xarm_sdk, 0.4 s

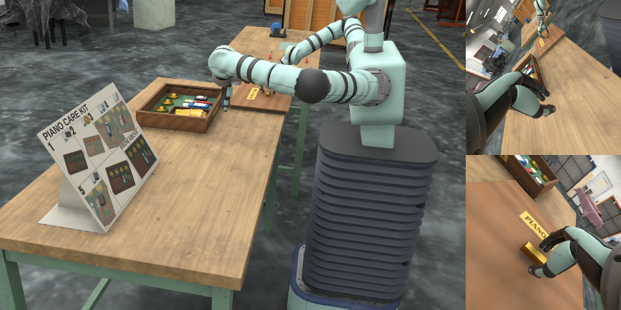R 434 -424 40, 0 0 -100, 100 -2 0, 40, tips 13 13 104, 18 65 105, 3 66 105. L 506 253 201, 0 -1 -100, -19 98 0, 19, tips 13 -24 105, 18 -55 106, 4 -55 106. Base. Camera 247 1619 725, 15 -88 -45, -98 -19 4
right.set_servo_cartesian([433.7, -424.4, 39.8, 180.0, 0.2, 88.9])
right.set_gripper_position(421)
right.move_thumb(12.6, 12.9, 104.3)
right.move_index(17.7, 65.3, 105.2)
right.move_middle(3.5, 65.6, 105.0)
left.set_servo_cartesian([506.3, 252.9, 200.9, -179.7, -0.2, -168.9])
left.set_gripper_position(196)
left.move_thumb(12.7, -23.7, 104.8)
left.move_index(18.1, -54.9, 105.5)
left.move_middle(3.5, -55.1, 105.5)
base.move(0.0, 0.0, 0.0)

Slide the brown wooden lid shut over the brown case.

right.set_servo_cartesian([434.7, -424.8, 35.5, 179.9, 0.2, 88.9])
right.set_gripper_position(419)
right.move_thumb(12.6, 12.7, 104.3)
right.move_index(17.7, 65.4, 105.1)
left.set_servo_cartesian([506.3, 253.0, 200.9, -179.6, -0.2, -168.9])
left.set_gripper_position(194)
left.move_thumb(12.8, -23.6, 104.9)
left.move_index(18.1, -55.3, 105.4)
left.move_middle(3.2, -55.7, 105.6)
base.move(-0.1, 0.1, 0.0)
